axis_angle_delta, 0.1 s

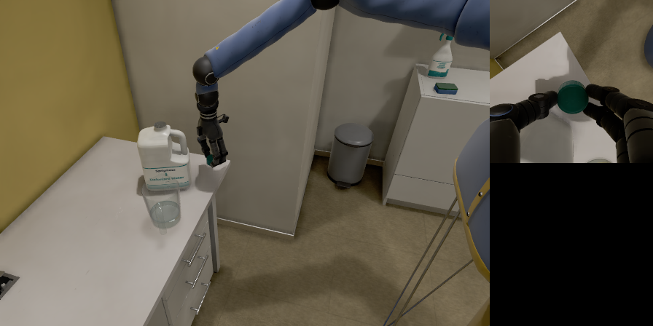R 886 -355 83, -1 1 -100, -82 58 1, 37, tips 0 -30 176, 15 30 178, -15 28 178. Camera 461 630 923, 22 -74 -63, -96 -29 0

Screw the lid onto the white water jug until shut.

position: 0.3 -2.9 4.4; rotation: 0.02 0.04 1.00 17.5; gripper: 2.2; thumb: 0.0 2.7 -1.0; index: 0.0 -2.3 -0.7; middle: 0.0 -2.2 -0.7
